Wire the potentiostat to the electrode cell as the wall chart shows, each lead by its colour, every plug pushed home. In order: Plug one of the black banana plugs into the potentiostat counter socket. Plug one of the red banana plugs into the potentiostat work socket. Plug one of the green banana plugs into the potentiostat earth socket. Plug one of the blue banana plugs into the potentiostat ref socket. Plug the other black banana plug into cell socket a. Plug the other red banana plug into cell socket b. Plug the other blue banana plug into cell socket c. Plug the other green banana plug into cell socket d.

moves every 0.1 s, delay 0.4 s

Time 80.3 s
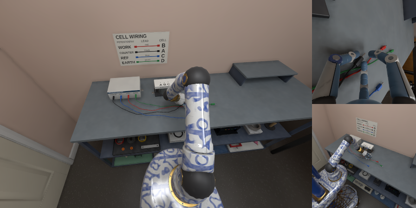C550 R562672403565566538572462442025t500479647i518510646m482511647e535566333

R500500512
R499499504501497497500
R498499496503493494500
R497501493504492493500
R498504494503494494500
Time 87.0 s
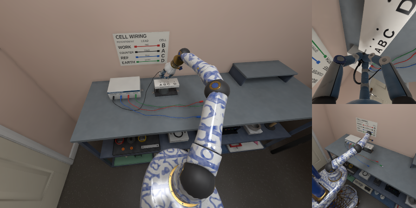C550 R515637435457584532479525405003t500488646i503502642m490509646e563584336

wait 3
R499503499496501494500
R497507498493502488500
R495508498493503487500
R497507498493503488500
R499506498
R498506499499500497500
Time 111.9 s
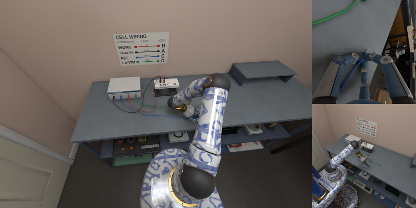C550 R579676367581558498528458413005t500487646i504503642m490509646e557573333

R495469508504501506500m510487492
R491461515508502512500t500510495i498499499e509466471
R488462520511503517500t500512494i496498498m512486491
R486466523513503520500t500514493i494497496m514485489
R484471525513504522500t500515492i492496495m516484488
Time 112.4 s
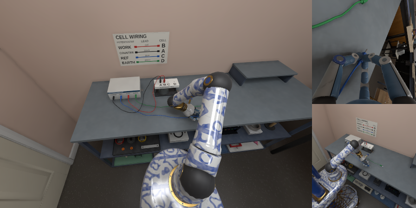C550 R579672368581559498528459413004t500487646i503502641m490508646e557570331

R483475527512505523500m516483488
R483478528512506524500
R484481527511507525500i494497496
R483483527510507526500
R483485527509507526500m515482487
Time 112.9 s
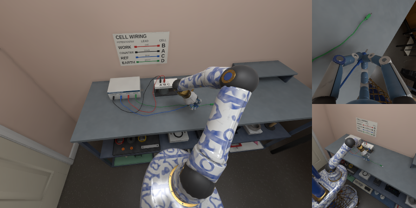C550 R572655377563577508532483407003t500487646i503501641m489508646e561554316

R483486528508508526500
R483487528507508527500
R482488530506508527500
R481490530505507527500
R479491531503507527500
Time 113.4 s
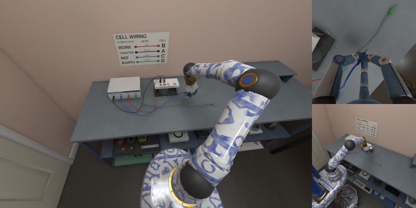C550 R561645394522595521519517403003t500487646i502501641m489507646e570553309

R478492533502507526500
R475495537501506525500t500516491i495498497m515481486e510541525
R471497539500505522500e503547530
R469501540500503514500e487540534
R467505538
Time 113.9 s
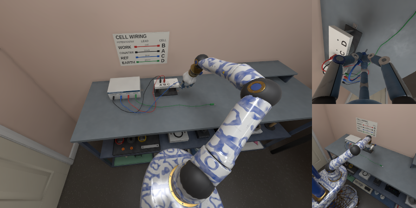C550 R550638409481593530493530405003t500487646i502501641m489507646e581565313

R472507528501501502500t500515492i496499498m514481487
R482508517
R493505507
R497502502
hold
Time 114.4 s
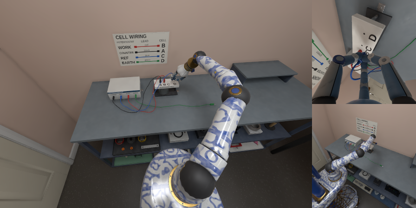C550 R534637430456583533479526406003t500487646i502501641m489507646e576585329

Rt499516491i497499498m514480486
hold
Ri498500499
hold
hold
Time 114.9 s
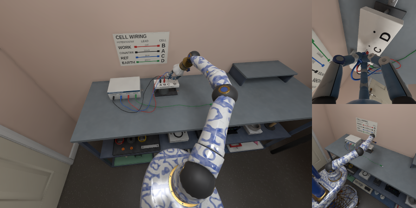C550 R530639435455583534478526406003t500487646i502501641m489507646e572587333

R501504500499501499500
R502508501
R501508501499501499500
R500506500
R497505499
R496506500
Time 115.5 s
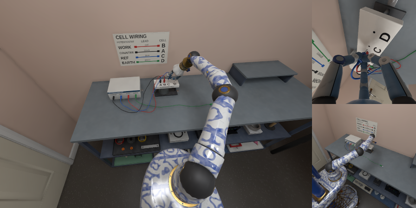C550 R530640435456583534477526406003t500487646i502501641m489507646e572587334

R498507500t499516491i499500500
R500507500
R501507500
R501508500
hold
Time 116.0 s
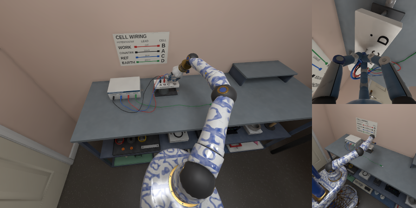C550 R529643435457584534476526406003t500487646i502501641m489507646e571589334

hold
hold
hold
hold
R500503500t499523486i494496496m522478480
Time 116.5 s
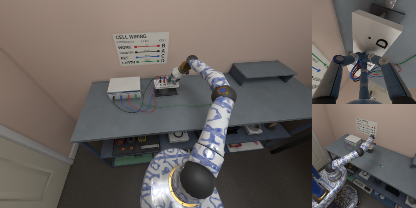C550 R530646435457584534477526406003t500487646i502501641m488506646e572590334

Rt499524485i493496495m523477479
R500504501t499523485
R499505501t499522487m522478480
R498508501t499521487
R497511501t499521487i494496496m522477480
R497513501t499521487
R498515501t499522487i495496497
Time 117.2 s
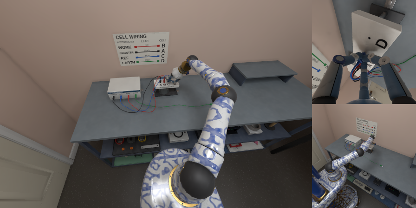C550 R530646435457584534476526406003t500487645i502501641m489507646e572590334

Rt500520488i486492489m526485481
R498511502
hold
hold
hold
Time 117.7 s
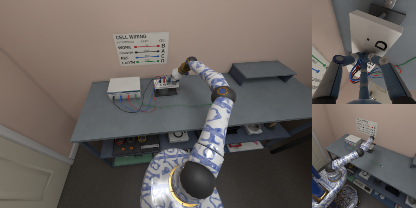C550 R529648435457583535476526407003t500487645i502501640m488506646e572591335

R498506501t500510495i494496496m514491492
R499504501t500499500i499500500m500499500
R499503501i501500500m499500500
R500501500t500499500i502501500m499500500
Rt500498500i503502501m499500500
R502499498t500498500i503502501m498501500
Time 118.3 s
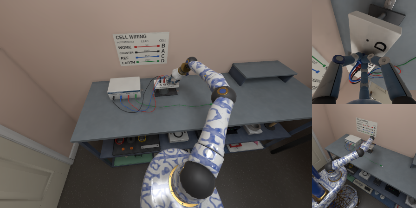C550 R530648435457584534476526406002t500487645i500501639m489508646e572591335

R507497494t500496500i503502501m496501500
R514494489m497501499
R525491481500499497500t500498500i505503502m497501500
R535491475501498493500i509505504
R539492474502496486500t500499501i510505505m498500501
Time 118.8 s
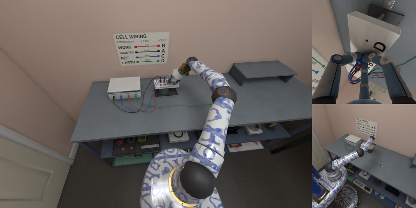C550 R530648434457584534477526406008t500484646i503502640m487509646e573591334

R538494476502493479500t500498501i509505505
R534497480501492475500i506503503
R532498482500492474500
R530499484498491473500i502501501
R529500486497491472500
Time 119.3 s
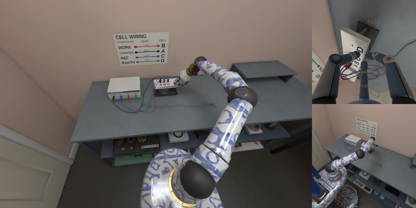C550 R546645423469589534485531406020t500481646i513508644m483510646e582582324

R528501487496491472500
R528501487495491473500i501500500
R527501487493492473500
R527503488492492473500
R527504489491492473500
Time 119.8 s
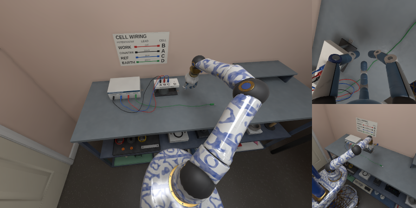C550 R564644413509595530515529405025t500479647i517510647m482510647e578568318

R528506488489493474500
R530509488488493474500
R530513488488494475500
R531518487487495476500
R530525487486496477500
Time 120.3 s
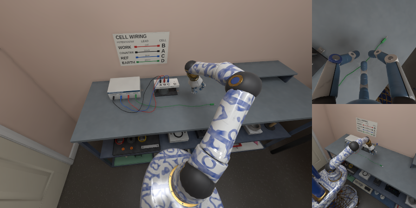C550 R581645406548585521537502407025t500479647i518510647m482510647e569562319

R525534490489497482500
R519540492493498488500e500530519
R512535495496499493500e502526514
R504524498e501518509
R500512499
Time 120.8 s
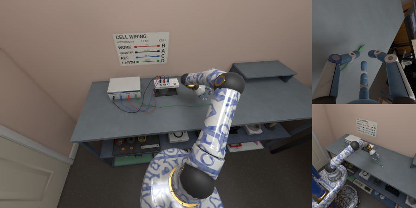C550 R596653399576564510539467414025t500479647i518510647m482510647e564568327

hold
hold
hold
hold
R504501500
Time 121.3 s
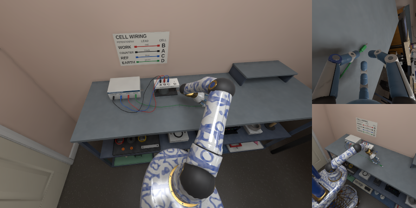C550 R602667397583556507536457417025t500479647i518510647m482510647e564579333

R508503500500501500500
R515505501500502500500
R521507501500503500500
R523510501
R521512501
R514511501501500500500
R507509500
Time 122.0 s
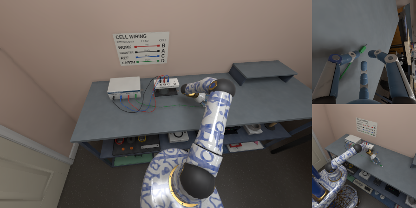C550 R605668397583556506535457417025t500479647i518510647m482510647e566580334

R503505500
hold
hold
R500500500
hold
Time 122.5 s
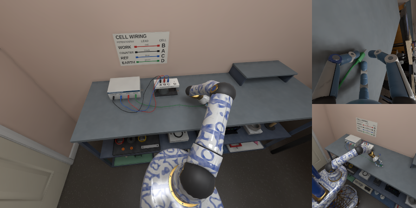C550 R614674397583556504533457416025t500479647i518510647m482510647e569586334

Rt500499501
hold
Rt500498501
Rt500502500i497499500m503499500
R500501500500499500500t500505500i495498500m505498500
R499502500m505497500
Rt500505500i495497500m505497500
R500501500t500505500i495497500m505497500
R500502500t500501500i499499500m502498499
Rt500506496i493496495m509493494
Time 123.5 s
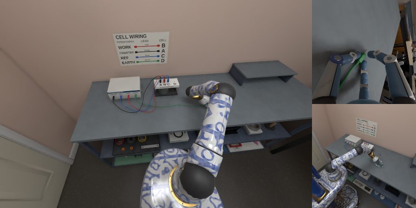C550 R614674397583556505534457416018t500483647i515509647m485509647e569586334

Rt500511493i486492490m516488488
Rt500515492i483490488m520486486
Ri489493492m517486487
R500499500i491494494m517485488
R499492500i491495494
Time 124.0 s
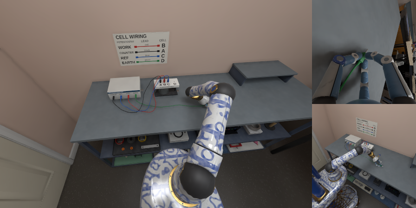C550 R614675397583556505534457416009t500487646i508505644m489508647e569586334

R498482501500500501500m517485487
R492469504504500507500
R485462507508501513500
R479462510511503518500i492496495m516484487
R475466512512505521500e511475478
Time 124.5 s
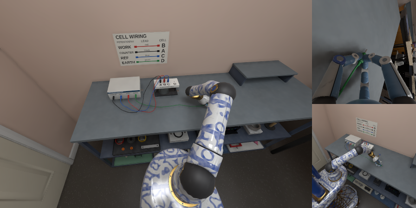C550 R614673397583556505534457416004t500488646i503502641m490509646e569585334

R474471513512506523500
R474475513512506524500
R473478514511506525500t500514492i493497496m516483487
R473480514510507526500
R474483514509508526500
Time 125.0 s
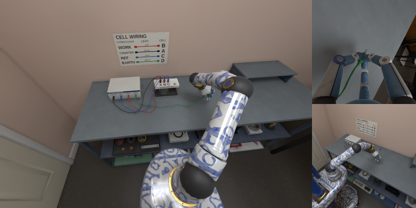C550 R603656402565575513538483409003t500487646i503502641m490508646e571571325

R474484515508508527500
R473486515507508527500m516482486
R473487515506509527500
R472488515504509527500
R470490516502508527500
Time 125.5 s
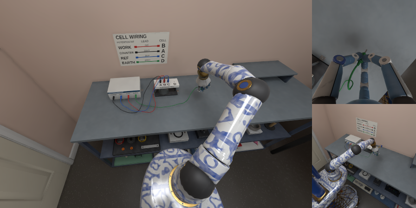C550 R588646410529593524526516405003t500487646i503502641m489508646e577567317

R468491518501508527500i494498497m515482487
R466492519500508526500
R463494521499508525500
R461497523498506522500
R458501525499504515500
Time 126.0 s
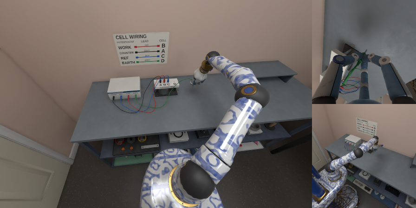C550 R572640418488595530499530405003t500487646i502502641m489507646e583574318

R457503526t499515491i495499497m515481486
R466505520
R480506513500500500500
R492503507t499513493i499501500m512483489
Rt499511495i502503502m510486491
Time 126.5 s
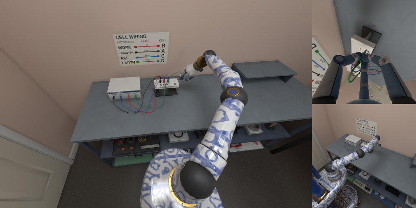C550 R550638431458585532478525406003t500487646i502501641m489507646e579586329

R500500500t499511494
Rt499512494m511485490
Rt500510495i499498498m510489493
Rt500508496i500499499m508491494
Rm508491495
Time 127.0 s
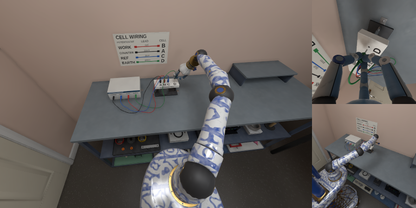C550 R543640436458585532478524406005t500487646i503503642m489507646e570590335

Rt499508496i502501501m508489494
Rt499507497i503502502m507489495
Rt500508496i500499500m508490494
R500500500500500501500
R501504500501501503500
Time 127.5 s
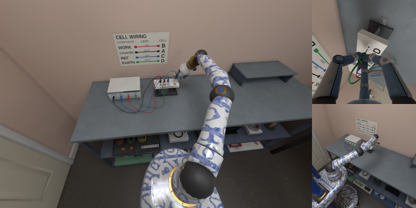C550 R543640436458585532478525406005t500487646i504503642m489508646e570590335

R502507500501501504500
R501506499e508509498
R500505500e505509499
R498506500
R496506500
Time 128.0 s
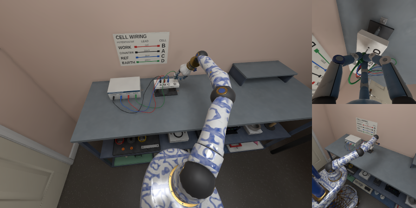C550 R543640436457584533477525406005t500487646i505503642m489508646e572591335

R497507500
R500507500
R501507500i501501500m507489494
R501507500t499509495i499500499m509488493
Rt500511494i495497497m511487492
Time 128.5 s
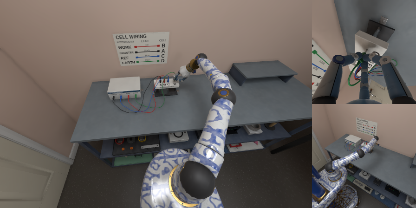C550 R542644436455583533476525406005t500487646i504502642m489508646e574594334

Rt499513494i493496496m513485491
R500502500t499514493i493496496m514484489
Rt499515492i492495494m516483487
Rt499515492
Rt499515492
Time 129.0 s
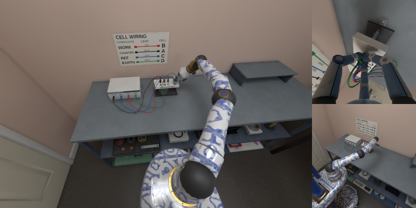C550 R542646436455583533476525406004t500487645i503502641m489508646e574595334

Rt499515492i493496495
hold
Rt499518490i490494493m519482485
Rt499520488i487493490m522480481
R499503500t499521488m523480481
hold
R499504501t499521488
R498508502
R497511502500500500500
R497513502
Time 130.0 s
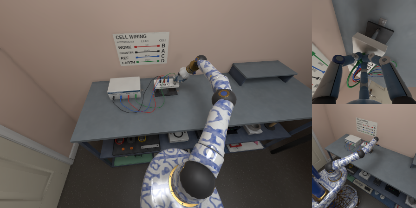C550 R542646436455583533476525406003t500487645i502501640m489507646e575595334

R497514502
R497511502t500520489i486492490m526485481
hold
hold
hold
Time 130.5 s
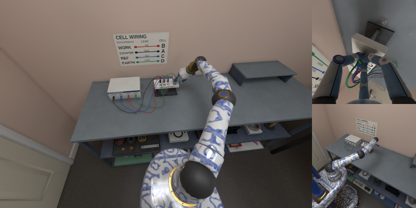C550 R542647437455582534476525406003t500487645i502501640m488506646e575596335

hold
R498506502t500510495i494496496m514492492
R499504501t500499500i500500501m500499500
R499502501i501500500m499500500
R499500500t500499500i502501500m499500500
R500499500t500498500i503502501m498500500
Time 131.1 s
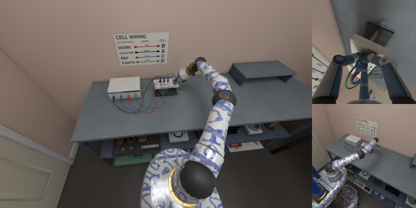C550 R542649437455582534476526406002t500487645i500501639m489507646e575596335

R502499499t500498500i503502501m498501500
R506497495t500490500i512507504m491504500
R511493489t500485501i520511506m486507500
R520487479t500482500i524514505m484508500
R527482470t500483500i523513503m484509500
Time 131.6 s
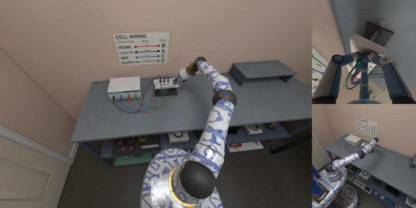C550 R543649436455583533476525406007t500484646i502502639m487509646e575596334

R531478463t500489500i516509502
R530475459
R528475459
R525477463i502501500
R519483472
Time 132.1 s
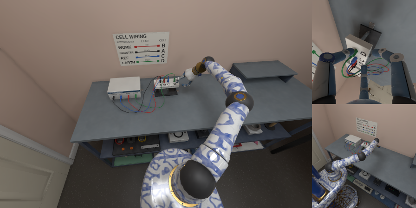C550 R551644427455583534476525406050t500465646i526515645m471517646e585590325

R511490482
R505495492
hold
R500500500
hold
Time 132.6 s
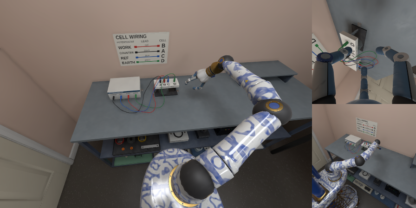C550 R564632407455583534476525406066t500459646i535520646m465521646e597580306

hold
hold
hold
hold
hold
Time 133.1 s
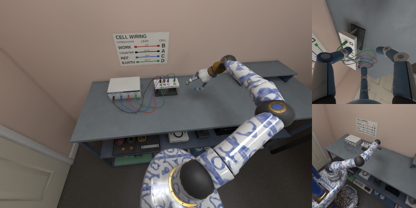C550 R565631406455583533476525406066t500459646i536521646m465521646e598579304

hold
hold
hold
hold
hold
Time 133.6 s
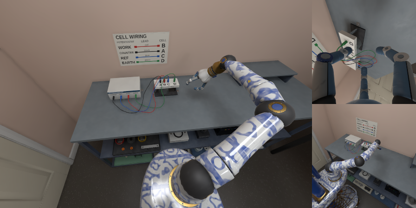C550 R565631406455583533476524406066t500459646i536521646m465521646e598580304

done
